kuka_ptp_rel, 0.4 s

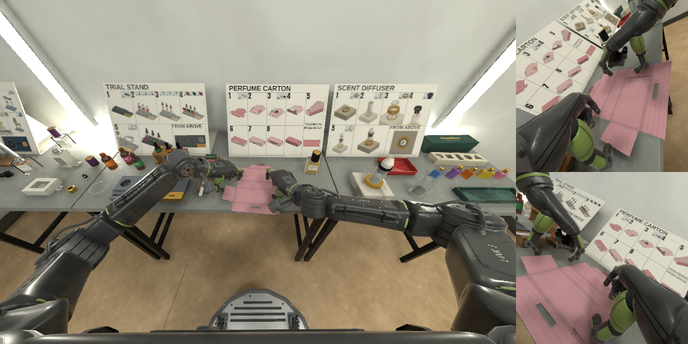R joints 59 43 -89 115 0 -49 88, 496 -47 20, 33 31 -89, 87 26 42, 38, tips 15 11 111, 15 83 115, 6 44 74, -10 41 66, -21 39 60. L joints 41 37 -45 102 58 -62 -5, 506 99 23, 7 -10 -99, -64 76 -12, 39, tips 13 -9 115, 15 -83 115, 6 -43 75, -10 -40 66, -21 -39 60. Torso joints 330. Base. Camera 99 0 537, 68 0 -74, 0 -100 0

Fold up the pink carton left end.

R: PTP_REL {A1 -0.15, A2 -0.03, A3 0.00, A4 -0.19, A5 -0.18, A6 0.16, A7 0.08}
R: GRIP(45.5)
R: SET_thumb({thumb_x 0.0, thumb_y -1.9, thumb_z -0.9})
L: PTP_REL {A1 -1.82, A2 -0.03, A3 1.38, A4 3.36, A5 -3.97, A6 3.21, A7 8.36}
L: GRIP(36.5)
L: SET_thumb({thumb_x 1.2, thumb_y -0.8, thumb_z -0.5})
SET_torso({t1 1.1})
